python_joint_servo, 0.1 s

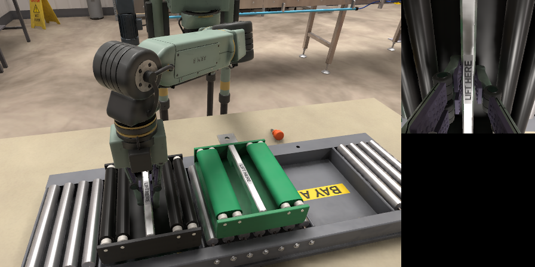R joints -7 107 92 53 76 98 133, 842 -233 911, 0 0 -100, 0 -100 0, 13. Torso joints 577. Base. Camera 1212 -212 1307, -79 17 -58, 21 98 1
arm.servo_j([-0.115, 1.860, 1.608, 0.924, 1.320, 1.711, 2.317])
arm.gripper.move(0.013)
torso.move(0.577)
base.move(0.000, 0.000, 0.000)

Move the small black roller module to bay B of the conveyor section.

arm.servo_j([-0.125, 1.843, 1.612, 0.947, 1.328, 1.691, 2.308])
arm.gripper.move(0.000)
